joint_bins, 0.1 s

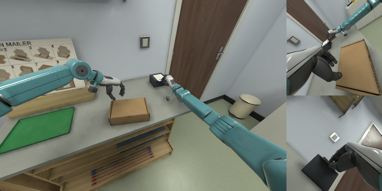R joints 54 34 -37 54 36 14 7, 770 -354 962, 88 6 -47, 46 12 88, 0, tips 15 40 124, 22 52 126, 4 52 125. L joints 101 22 -88 77 97 -51 -9, 595 4 1015, 4 -8 -100, -48 87 -9, 32, tips 15 -23 124, 21 -71 125, 4 -70 125. Torso joints 277. Base. Head -15 38. Camera 165 -23 1343, 75 -21 -62, -26 -96 0

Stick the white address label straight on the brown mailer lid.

124 130 134 136 129 123 125 0 128 128 128 128 128 128 128 128 128 127 127 128 126 129 128 126 85 128 128 128 128 128 128 128 128 128 128 128 128 128 128 128
